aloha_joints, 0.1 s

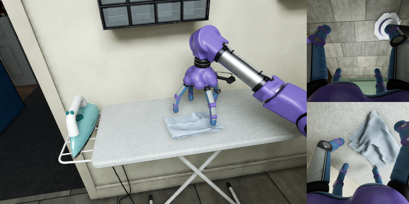R joints 35 15 83 76 -154 8, 655 -384 937, 6 -4 -100, 58 81 0, 145, tips 0 -69 186, 128 0 167, 0 96 181, -64 0 186. L joints -13 129 122 -81 70 -80, 444 406 1080, 0 0 -100, 0 -100 0, 195, tips 0 110 179, 110 0 179, 0 -110 179, -110 0 179. Camera 360 209 1357, 58 -63 -52, -76 -65 -7
[-0.223, 2.250, 2.131, -1.418, 1.213, -1.402, 1.00, 0.000, 0.110, 0.179, 0.110, 0.000, 0.179, 0.000, -0.110, 0.179, -0.110, 0.000, 0.179, 0.614, 0.257, 1.452, 1.332, -2.687, 0.136, 0.74, 0.000, -0.069, 0.186, 0.128, 0.000, 0.167, 0.000, 0.096, 0.181, -0.064, 0.000, 0.186]

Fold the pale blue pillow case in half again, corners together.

[-0.223, 2.250, 2.131, -1.418, 1.213, -1.402, 1.00, 0.000, 0.110, 0.179, 0.110, 0.000, 0.179, 0.000, -0.110, 0.179, -0.110, 0.000, 0.179, 0.614, 0.257, 1.452, 1.332, -2.687, 0.136, 0.58, 0.000, -0.040, 0.182, 0.134, 0.000, 0.164, 0.000, 0.089, 0.181, -0.084, 0.000, 0.185]
